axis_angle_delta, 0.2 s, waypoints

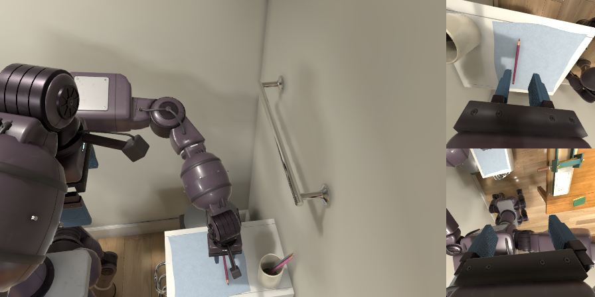R 440 -244 727, 0 0 -100, 0 -100 0, 94. L 683 -77 131, -1 1 -100, -100 3 1, 34. Camera 601 -604 1173, 10 68 -73, 99 -14 1

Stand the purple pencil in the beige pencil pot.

right position: 0.0 0.0 0.0
left position: 0.9 -0.4 -4.2; rotation: -0.32 -0.33 0.89 1.8
